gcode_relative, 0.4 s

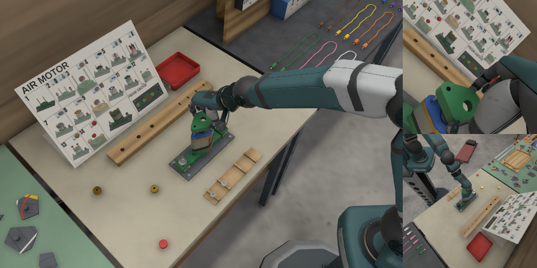R 489 -373 171, 5 -4 -100, 73 -68 7, 34, tips 17 13 124, 15 79 125, 7 45 63. Base. Camera 514 238 964, -2 -58 -82, -100 3 0

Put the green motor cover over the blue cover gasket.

G91 G1 X0.2 Y-0.7 Z-3.6 A0.0 B0.0 C0.0 S19.0
M100 (thumb) -1.5 0.0 0.7
